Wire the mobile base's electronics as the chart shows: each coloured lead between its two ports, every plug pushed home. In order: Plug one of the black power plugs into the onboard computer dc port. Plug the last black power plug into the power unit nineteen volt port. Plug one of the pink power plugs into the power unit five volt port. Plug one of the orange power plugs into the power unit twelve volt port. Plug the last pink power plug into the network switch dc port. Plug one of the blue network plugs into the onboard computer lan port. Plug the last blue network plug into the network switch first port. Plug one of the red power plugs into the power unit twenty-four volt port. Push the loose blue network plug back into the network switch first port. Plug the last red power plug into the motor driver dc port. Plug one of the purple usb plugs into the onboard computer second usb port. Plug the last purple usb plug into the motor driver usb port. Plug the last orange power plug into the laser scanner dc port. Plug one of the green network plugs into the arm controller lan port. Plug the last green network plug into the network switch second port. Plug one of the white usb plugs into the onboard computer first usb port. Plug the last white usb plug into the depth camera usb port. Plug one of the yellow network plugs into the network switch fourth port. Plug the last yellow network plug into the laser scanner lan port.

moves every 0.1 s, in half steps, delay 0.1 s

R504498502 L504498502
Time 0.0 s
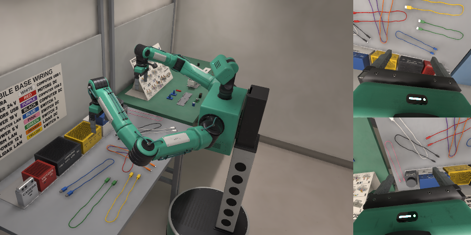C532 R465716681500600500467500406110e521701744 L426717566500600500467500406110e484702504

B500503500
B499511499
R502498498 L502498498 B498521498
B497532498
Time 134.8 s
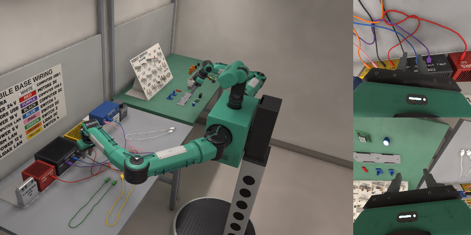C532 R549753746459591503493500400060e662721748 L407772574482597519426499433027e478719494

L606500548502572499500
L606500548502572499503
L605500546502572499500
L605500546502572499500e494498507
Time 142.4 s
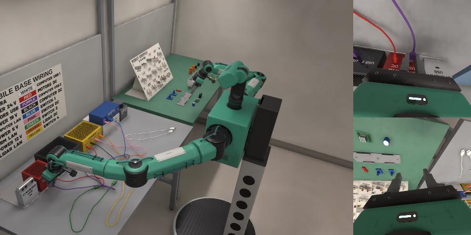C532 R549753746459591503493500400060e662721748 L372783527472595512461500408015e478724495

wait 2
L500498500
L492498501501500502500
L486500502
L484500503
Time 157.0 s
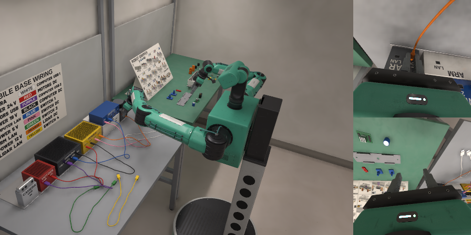C532 R549753746459591503493500400060e662721748 L436783695462591516461500408010e478717596

L505496496
L507496495
hold
hold
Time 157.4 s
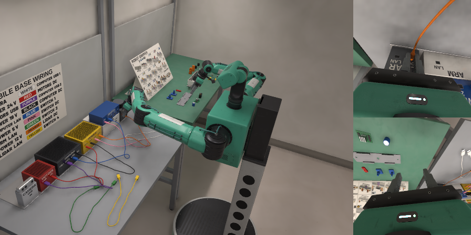C532 R548753746459591503493500400060e662721748 L436783695461591516461500408010e478717596

hold
L507496495499500498514
L507496495499500498503
L507496495501500497505
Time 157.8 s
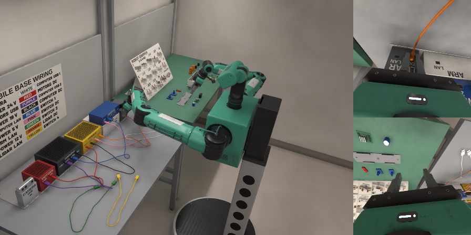C532 R549753746459591503493500400060e662721748 L437783695461591516461500408023e477717595

L503494497502500499500
L503492497500500500500
L512478493
L523460488e496472491
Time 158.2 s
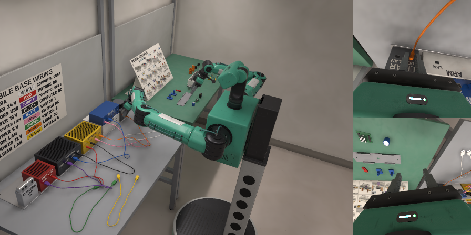C532 R549753746459591503493500400060e662721748 L438781694462591516461500408018e477716595

L530450474500504500500e488460472
L532448458500508500503
L513446434499516498500
L492442416499522498500
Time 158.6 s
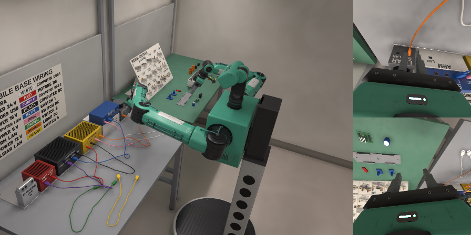C532 R549753746459591503493500400060e662721748 L444772688462591518457500410021e474709588

L479442407498526496500e469470398
L479442407498528496504e475474397
L479446407499530498500e481480395
L478452403499530498500e486484397
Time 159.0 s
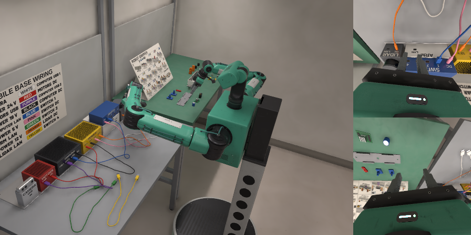C532 R549753746459591503493500400060e662721748 L440760670468592524441500419025e468702567

L475466397498530496500
L474480394497528497500
L474494389497528499500
L475498391499528498500e505516395
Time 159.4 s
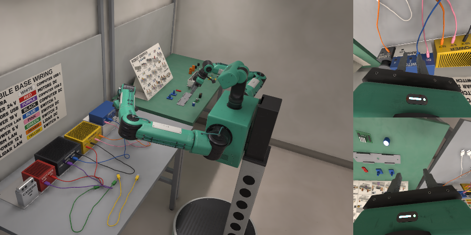C532 R549753746459591503493500400060e663721748 L435754649474592529425500434025e466701544

L477500390499528498500e511514399
L478500389497528499500e515518404
L478498388497528499500e519518409
L477498390497528499500e523518416
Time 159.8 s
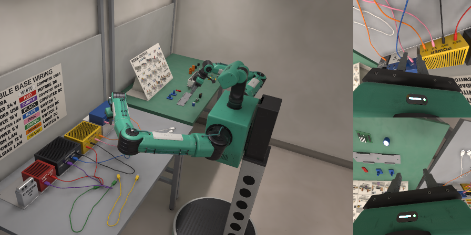C532 R549753746459591503493500400060e663721748 L430754626481593533413500451025e468704521

L475498391497528499500e524520424
L475502391497528499500e526516430
L477500390497526499500
L477498390497526499500
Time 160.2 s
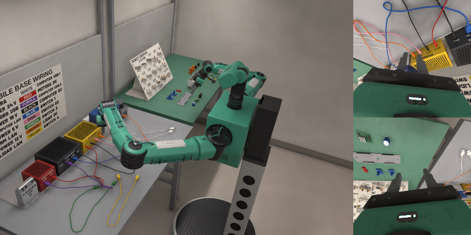C532 R549753746459591503493500400060e663721748 L425754603489593534405500469025e474708504

L477498390497528499500
L476500393497528499500
L475500391497528499500e526506458
L475500391498528501500e524504464
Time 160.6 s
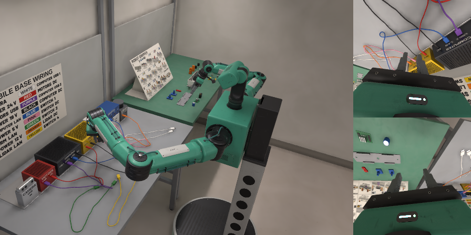C532 R549753746459591503493500400060e662721748 L420754580497594534401500489025e481711491

L476506393496528502500e521506469
L476518393496528502500e516514476
L475532397497528499500e514514481
L478544403497530499500e510516487
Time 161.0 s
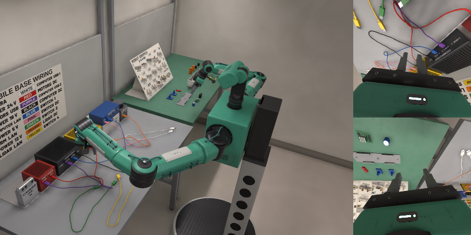C532 R549753746459591503493500400060e662721748 L414757558503594533400500510025e486713484

L479552407496530502500e510520487
L480556408496528502500e504518494
L480558408498528501500e503516497
L480558408498528501500e497516503
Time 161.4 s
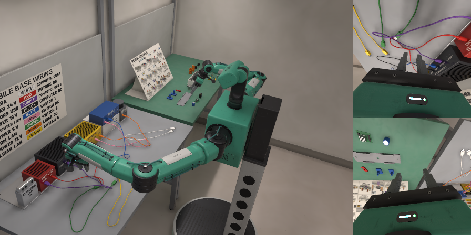C532 R549753746459591503493500400060e662721748 L410768538510595530405501530025e488716481

L480554413497528503500
L480552419497526503500
L486538438498520501500
L492524460498512501500
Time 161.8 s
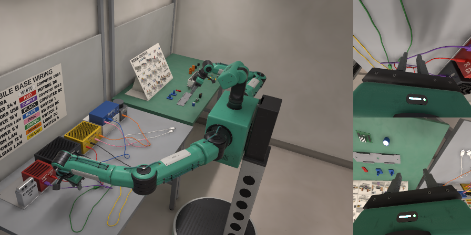C532 R549753746459591503493500400060e662721748 L405780520515595527412500548025e487720481

L497508482
L501500493
L502498499
hold
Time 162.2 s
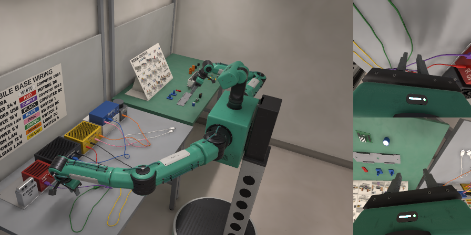C532 R549753746459591503493500400060e662721748 L404782516515595526414500551025e487721482

hold
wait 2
L503496501
hold
hold
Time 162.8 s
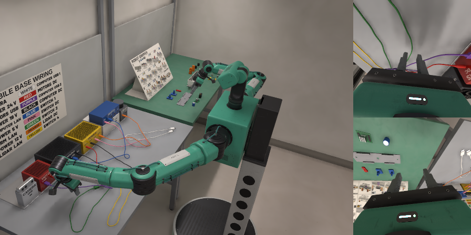C532 R549753746459591503493500400060e662721748 L404782517515595525414500551025e487721482

hold
L506514504500502500496
L509530507500502500492
L510540509
L510538509
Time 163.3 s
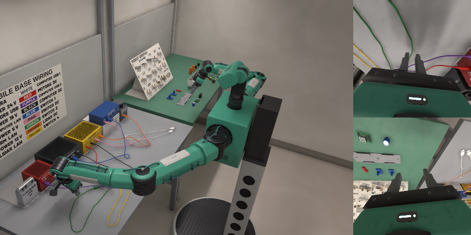C532 R549753746459591503493500400060e662721748 L405785518516595525415500552017e487722482

L509530507
L507520506
L503510503
hold
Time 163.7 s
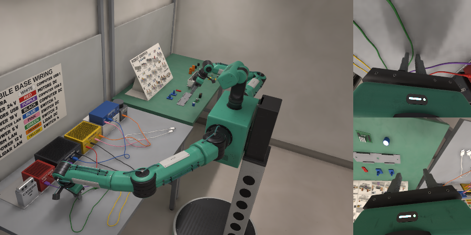C532 R549753746459591503493500400060e662721748 L407792519516595525415500552017e487725482

hold
L503498501500500500482
hold
hold
